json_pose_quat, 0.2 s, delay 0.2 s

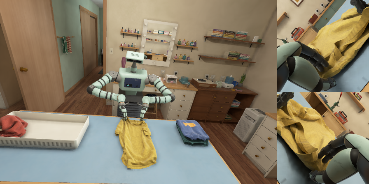R 552 -74 829, 35 9 -93, 91 22 36, 27, tips 12 19 105, 18 59 105, 3 59 106. L 553 80 827, 35 -9 -93, -90 23 -36, 24, tips 12 -21 104, 17 -58 105, 4 -58 105. Base. Camera 1470 -108 1514, -90 13 -41, 9 99 11
{"right": {"position": [0.552, -0.074, 0.829], "rotation": [0.114, 0.607, 0.773, 0.145], "gripper": 0.027, "thumb": [0.012, 0.019, 0.105], "index": [0.018, 0.059, 0.105], "middle": [0.003, 0.059, 0.106]}, "left": {"position": [0.553, 0.080, 0.827], "rotation": [0.115, -0.603, 0.776, -0.144], "gripper": 0.024, "thumb": [0.012, -0.021, 0.104], "index": [0.017, -0.058, 0.105], "middle": [0.004, -0.058, 0.105]}, "base": [0.000, 0.000, 0.000]}

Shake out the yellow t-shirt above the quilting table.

{"right": {"position": [0.530, -0.073, 0.831], "rotation": [0.075, 0.613, 0.780, 0.097], "gripper": 0.039, "thumb": [0.012, 0.013, 0.105], "index": [0.018, 0.065, 0.105], "middle": [0.003, 0.066, 0.106]}, "left": {"position": [0.532, 0.079, 0.830], "rotation": [0.076, -0.609, 0.784, -0.097], "gripper": 0.040, "thumb": [0.012, -0.013, 0.105], "index": [0.017, -0.065, 0.105], "middle": [0.004, -0.066, 0.105]}}
